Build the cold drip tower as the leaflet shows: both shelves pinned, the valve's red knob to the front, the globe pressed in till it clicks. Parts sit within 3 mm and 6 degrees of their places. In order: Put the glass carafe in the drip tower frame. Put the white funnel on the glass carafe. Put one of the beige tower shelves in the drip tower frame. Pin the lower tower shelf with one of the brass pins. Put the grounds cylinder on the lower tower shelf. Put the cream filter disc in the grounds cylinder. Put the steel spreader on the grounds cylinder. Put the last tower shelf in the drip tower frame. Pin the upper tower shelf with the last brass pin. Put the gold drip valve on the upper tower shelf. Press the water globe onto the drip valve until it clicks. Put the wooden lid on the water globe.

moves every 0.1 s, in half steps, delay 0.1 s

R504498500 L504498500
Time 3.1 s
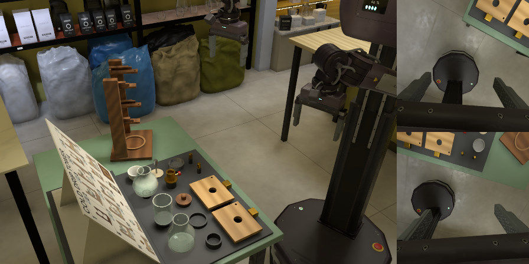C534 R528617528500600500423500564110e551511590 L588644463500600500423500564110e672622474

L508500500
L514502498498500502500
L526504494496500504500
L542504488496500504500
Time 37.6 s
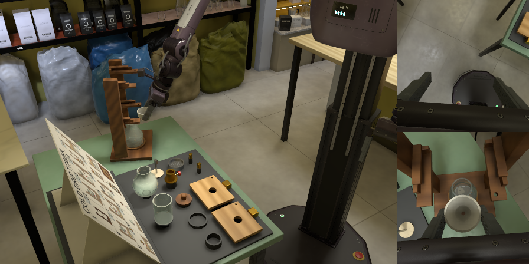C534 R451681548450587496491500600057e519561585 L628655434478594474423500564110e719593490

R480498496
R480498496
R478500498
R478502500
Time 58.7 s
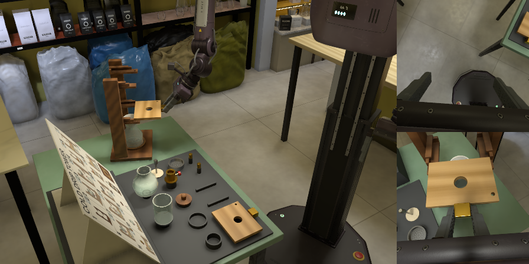C534 R471676550436577494491501600027e514548580 L628655434478594474423500564110e719593490

R498498500
hold
R498498500
R496498498
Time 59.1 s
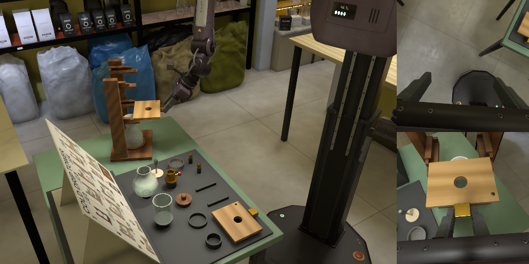C534 R471676550436577494491501600027e514548580 L628655434478594474423500564110e719593490

R494496498
R494496500
R494498500
R494498500
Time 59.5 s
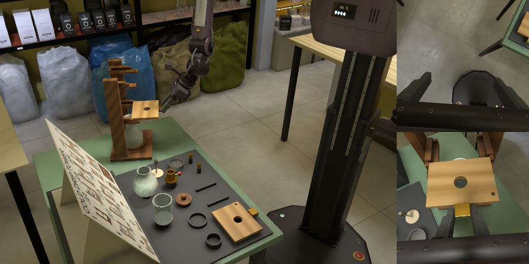C534 R469676550436577493491501600027e514548580 L628655434478594474423500564110e719593490

R494496500
R492496500
R502498500
R504498500
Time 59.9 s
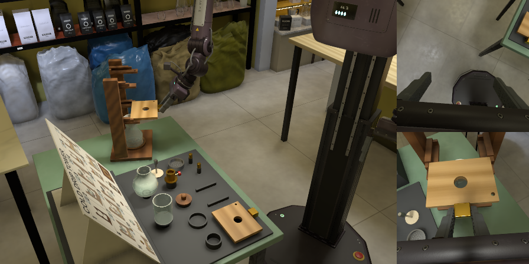C534 R468676550437577493490501600027e514548580 L628655434478594474423499564110e719593490

hold
hold
hold
hold
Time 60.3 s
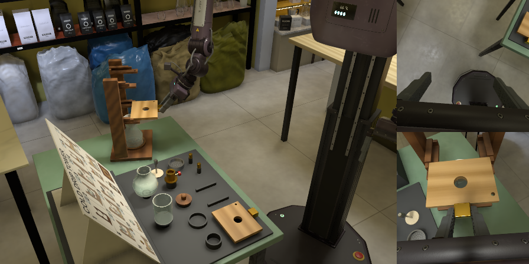C534 R468676550436577493491501600027e514548580 L628655434478594474423500564110e719593490

R502496500
hold
R502496500502500500500
R502498500
hold
R500498498
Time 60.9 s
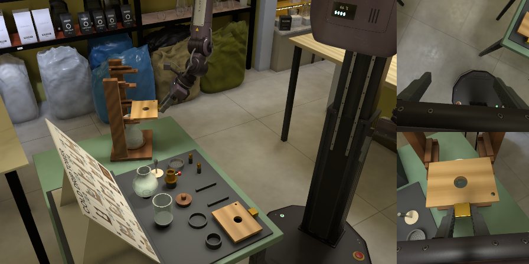C534 R468676550437577494491500600027e514548580 L628655434478594474423500564110e719593490

R498498498
R496498498
R496498498
R496498498
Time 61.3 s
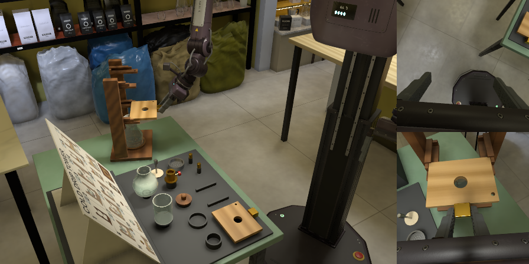C534 R467676550436577494491500600027e514549580 L628655434478594474423500564110e719593490

R494496498
R492496500
R490496500500500500500
R492498500
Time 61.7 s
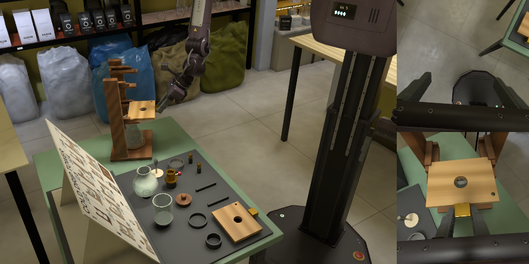C534 R465676549437577494491500600027e514549580 L628655434478594474423500564110e719593490

R492498498
R492498498
R490496500
R490496500
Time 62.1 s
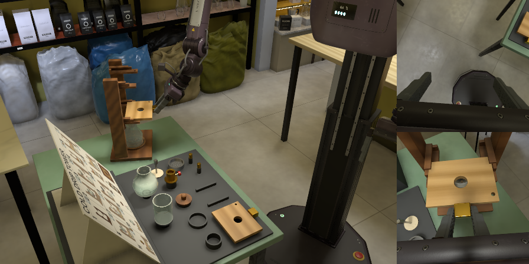C534 R463676549437577494491500600027e515549581 L628655434478594474423500564110e719593490

R490496500
R492498500
R494498498
R494498498
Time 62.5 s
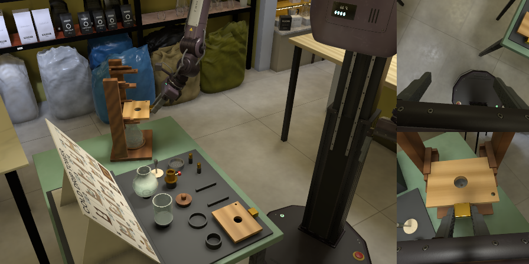C534 R460676549437577494491500600027e515550581 L628655434478594474423500564110e719593490

R492498500
R492496500
R490496500
R490496500
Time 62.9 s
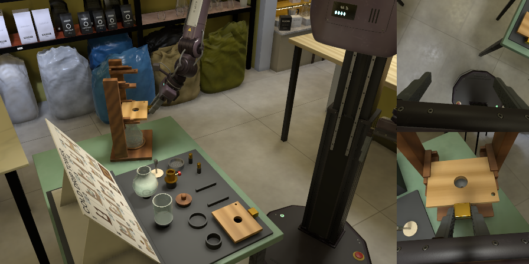C534 R458676549437577494491500600027e516551582 L628655434478594474423500564110e719593490

R492496500
R492496500
R492496500
R492498500
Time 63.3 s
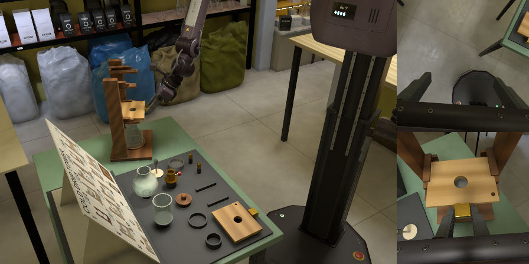C534 R455676549437577494491500600027e516552582 L628655434478594474423500564110e719593490

R492498498
R492496500
R494496500
R496496500
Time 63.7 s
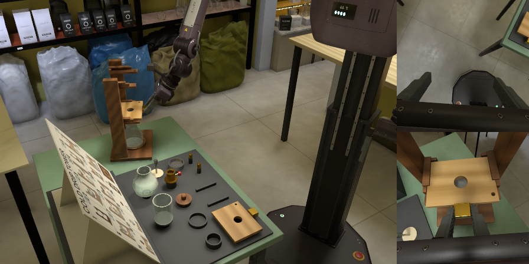C534 R453676548437577494491500600027e516553583 L628655434478594474423500564110e719593490

R500498500500502502500
hold
hold
R500498500
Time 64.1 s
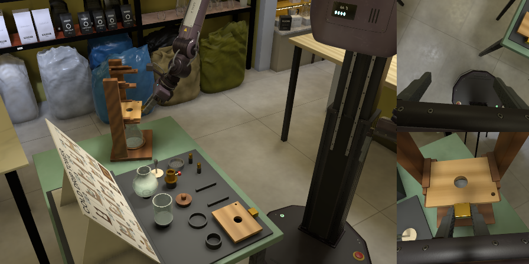C534 R453676548437577494491500600027e517554583 L628655434478594474423500564110e719593490

R500500498500500500515
R500500498500500500513
hold
hold
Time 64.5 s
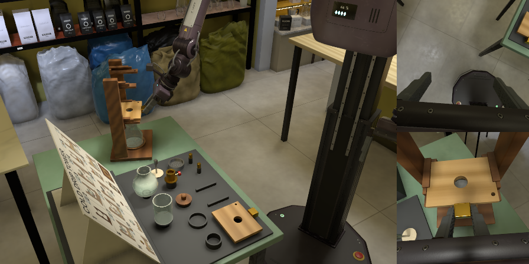C534 R453676548437577494491500600031e517554583 L628655434478594474423500564110e719593490

R504498500
R510496502
R514494502
R522494502
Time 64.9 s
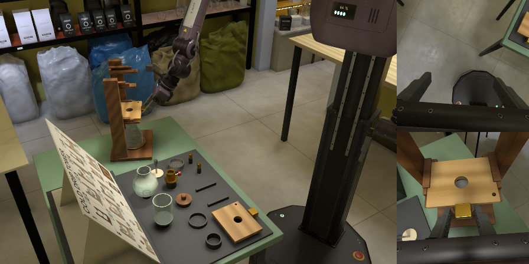C534 R453676548437577494491500600040e516553583 L628655434478594474423500564110e719593490

R530494502
R532494504
R530496504
R522496502
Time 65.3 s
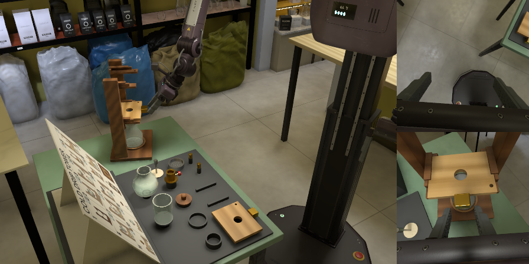C534 R459675549437577494491500600040e515549581 L628655434478594474423500564110e719593490

R516496502
hold
R504498500
hold
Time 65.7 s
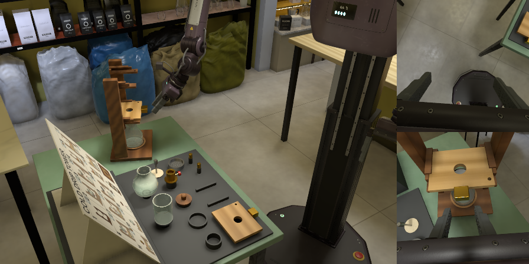C534 R461675549437577494491500600040e514548580 L628655434478594474423500564110e719593490

hold
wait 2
R506500496
R514504492500498500490
R524512486
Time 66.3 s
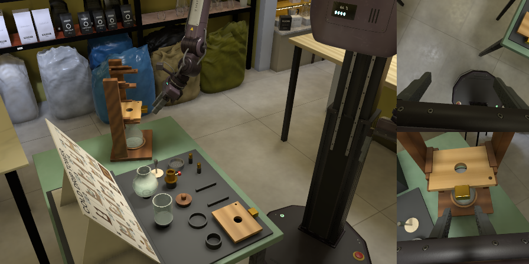C534 R462675548437577494491500600040e515549581 L628655434478594474423500564110e719593490

R534518480500496502500
R544522474500494502500
R552526470500492502500
R556528466500492500500
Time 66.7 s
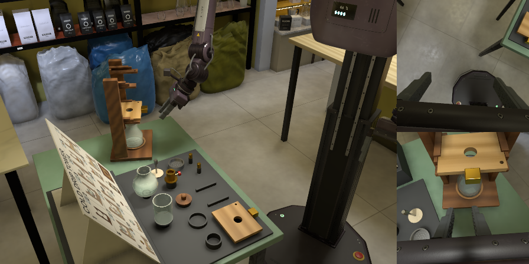C534 R469680543436577492487500599030e518555584 L628655434478594474423500564110e719593490

R560530464500492500500
R558528460498492502500
R558526458498492502500
R558522456500494500500
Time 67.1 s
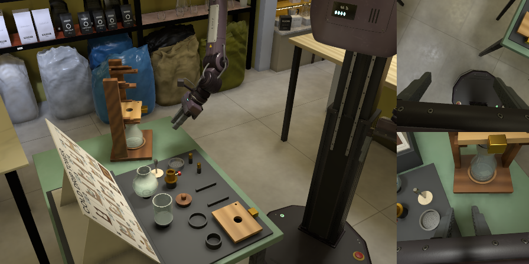C534 R482687535437576488481500598030e525568589 L628655434478594474423500564110e719593490

R560520456500494500500
R556522456500492500500
R550526458500492500500
R540526464
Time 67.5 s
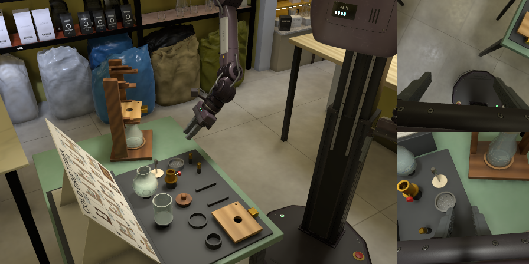C534 R495693525438577484475500597030e534582590 L628655434478594474423500564110e719593489

R530524472500496500500
R516522478
R506520484
R502516490
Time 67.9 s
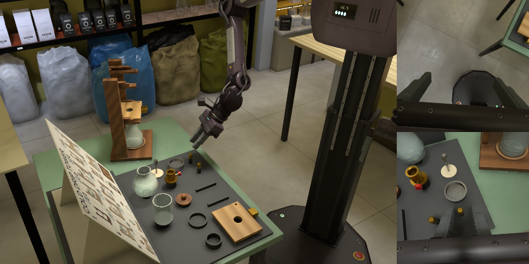C534 R499697520438577483474500596030e537589588 L628655434478594474423500564110e719593489

R502510496
hold
R502500500
hold
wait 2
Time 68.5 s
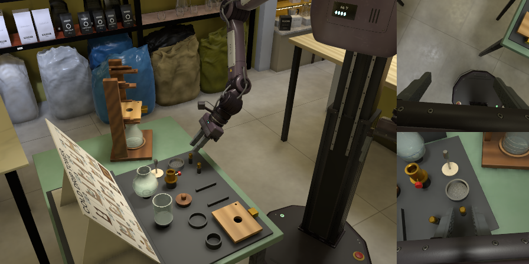C534 R499699519438577483473500596030e539591587 L628655434478594474423500564110e719593489

hold
R500498500
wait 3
R502500500
R500504500
R500508498
R500512496
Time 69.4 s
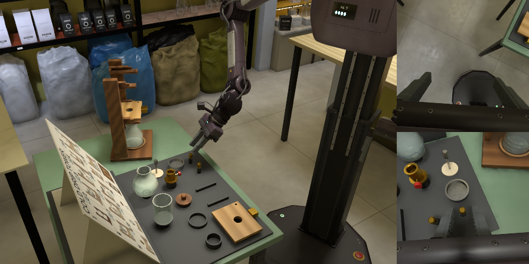C534 R499701519438577483473500596030e539592586 L628655434478594474423500564110e719593489

R498516496
R496518498
R496516496
R496512498
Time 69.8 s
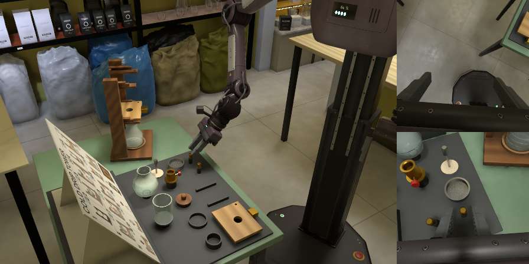C534 R498704518438577483474500596030e540595585 L628655434478594474423500564110e719593489

R496510498
R496508498
R496506500
R496506500
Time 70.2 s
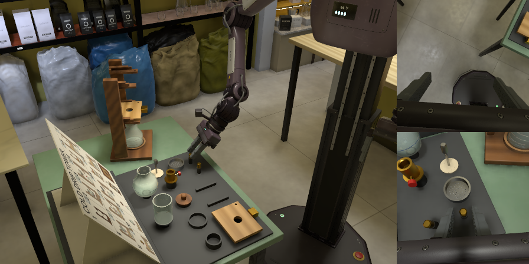C534 R496706518438577483473500596030e541597583 L628655434478594474423500564110e719593489

R498504498
R500502500
R500500500
hold
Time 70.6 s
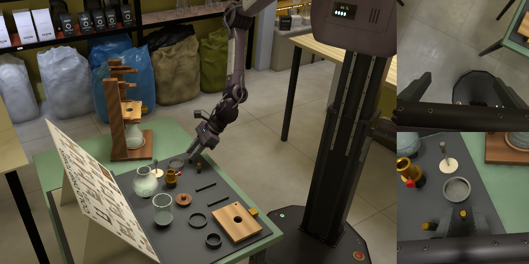C534 R496708518438577483473500596030e541598583 L628655434478594474423500564110e719593489

hold
R502498500500500500470
hold
hold
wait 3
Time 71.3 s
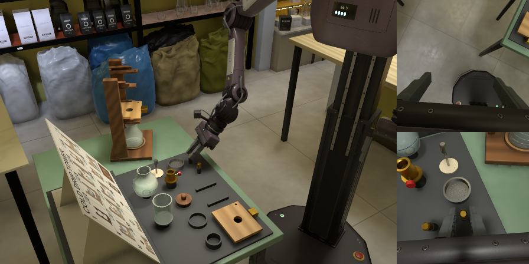C534 R496707517438577483473500596015e541598583 L628655434478594474423500564110e719593489

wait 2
R502496500
R502494502
R502488502
R502484502
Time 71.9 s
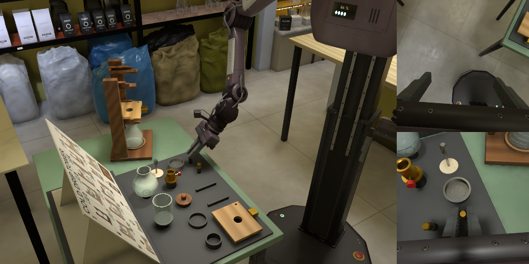C534 R496707518438577483473500596012e541597583 L628655434478594474423500564110e719593489

R502478500
R502474500
R498468506
R494462514500502500500
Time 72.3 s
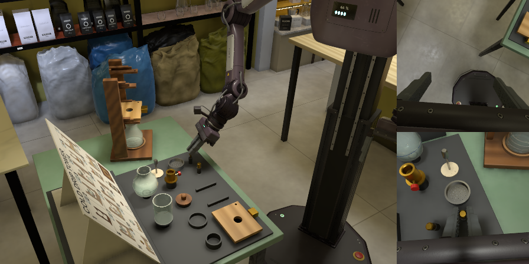C534 R496703518438577483473500596012e540594585 L628655434478594474423500564110e719593489

R486456522e472454516
R480450530500504500500
R472446538500506500500
R466444544500506500500
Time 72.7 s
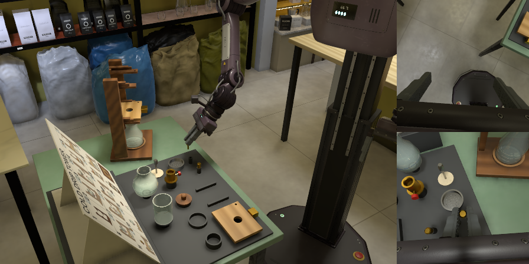C534 R493693522438577484475500597012e534584589 L628655434478594474423500564110e719593489

R460438552500506502500
R460434556500506502500
R462436554500506500500
R464442550500506500500
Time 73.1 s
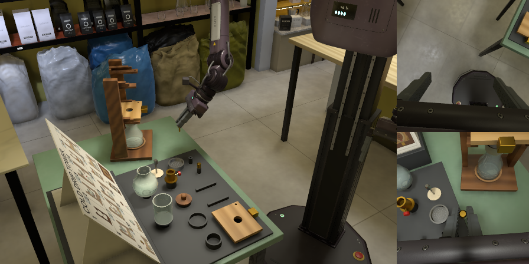C534 R484680534437577487480500598012e523563589 L628655434478594474423500564110e719593489

R460452548500508500500e450408430
R454460550500508500500
R446466552500506502500
R444472552502504502500
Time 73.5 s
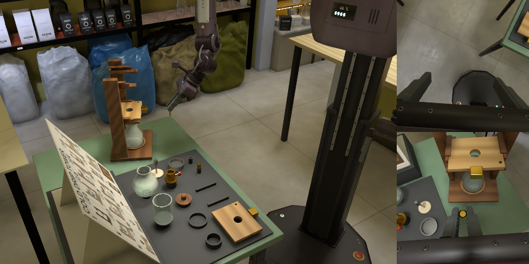C534 R475670544437577490485501599012e511541574 L628655433478594474423500564110e719593489

R442476552502506500500e492470476
R440478550500506500500
R442482542500504500500
R446484534500504500500
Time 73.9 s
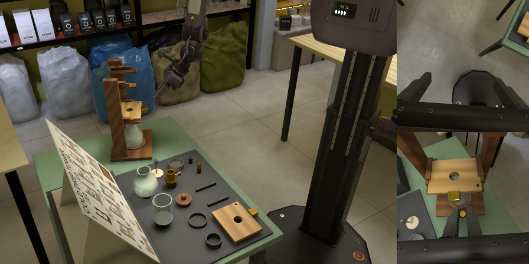C534 R461665556436577493488500599012e509534569 L628655434478594474423500564110e719593490

R452490526e500500498
R460496520
R468500512500502502500
R470502502
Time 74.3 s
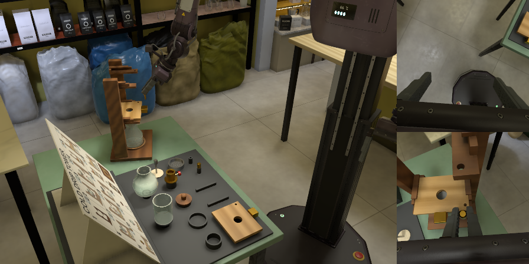C534 R450663562436577494490500600012e510534569 L628655434478594474423500564110e719593490

R476504498
R480504496
R488502496
R494498500
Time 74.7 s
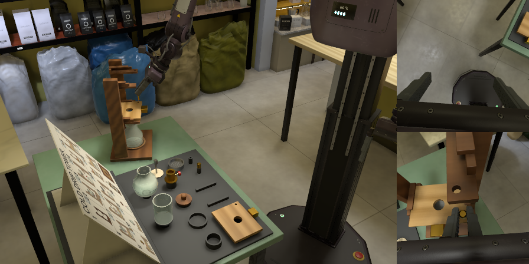C534 R444664561436576494491500600012e510538572 L628655434478594474423500564110e719593490

R498496500
hold
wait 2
R504498502
R506500502
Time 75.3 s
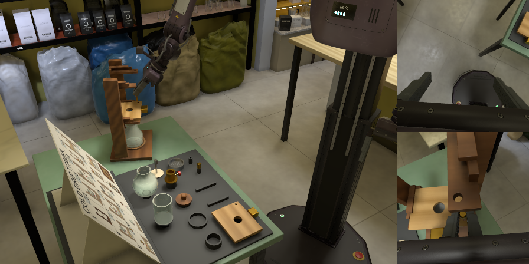C534 R443664561436576494491500600012e510538573 L628655434478594474423500564110e719593490

R508500502
R508500502
R506502500500498500500
R504502500
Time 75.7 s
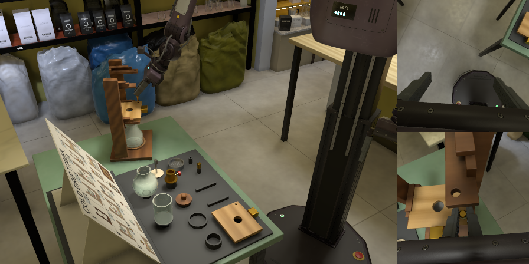C534 R443665562436576494491500600012e511539573 L628655434478594474423500564110e719593490

R502500502
hold
hold
hold
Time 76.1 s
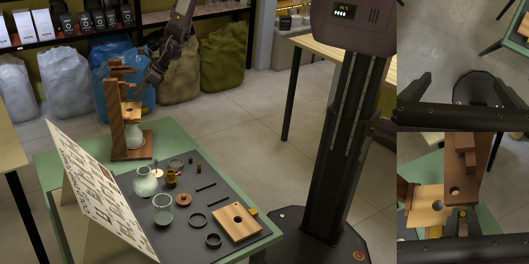C534 R444666562436577494490500600012e511539573 L628655434478594474423500564110e719593490

hold
hold
R504498500
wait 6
R502498500500502500500
R502500500
hold
R504502500
